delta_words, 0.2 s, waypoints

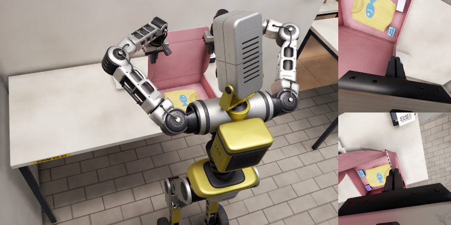R 297 929 1183, -2 99 13, 97 -1 23, 2. L 12 929 1081, -6 99 11, -91 0 -42, 2. Base. Camera 1196, 7 77 64, 100 -9 0

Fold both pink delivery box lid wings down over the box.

R right 2 down 1 near 3 tipaway 1 tipleft 1 close 2 L right 1 down 1 near 4 tipaway 1 tipleft 1 close 2 B500500500
